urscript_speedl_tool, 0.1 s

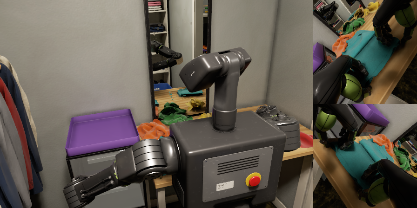R 117 763 954, -7 99 9, -60 -12 79, 27, tips 14 27 123, 21 68 125, 4 70 125, -13 67 121, -28 69 109. L -22 763 923, 3 99 12, -19 12 -97, 26, tips 15 -28 123, 21 -68 125, 4 -69 125, -13 -67 122, -28 -69 110. Base. Camera 1580, -2 40 92, 100 6 0

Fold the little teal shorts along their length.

speedl(in_tool([-0.003, 0.016, 0.005, 0.00, 0.00, 0.00]), a=5) # right
rq_move(220) # right
set_thumb([0.002, 0.020, -0.007]) # right
set_index([0.000, -0.013, -0.006]) # right
set_middle([0.000, -0.013, -0.005]) # right
set_ring([0.000, 0.000, 0.000]) # right
set_little([0.000, 0.000, 0.000]) # right
speedl(in_tool([-0.004, -0.016, 0.003, 0.00, 0.00, 0.00]), a=5) # left
rq_move(255) # left
set_thumb([0.009, -0.062, -0.028]) # left
set_index([0.000, 0.034, -0.015]) # left
set_middle([0.000, 0.023, -0.005]) # left
set_ring([0.000, 0.000, 0.000]) # left
set_little([0.000, 0.012, 0.000]) # left
set_base([0.000, 0.000, 0.00])
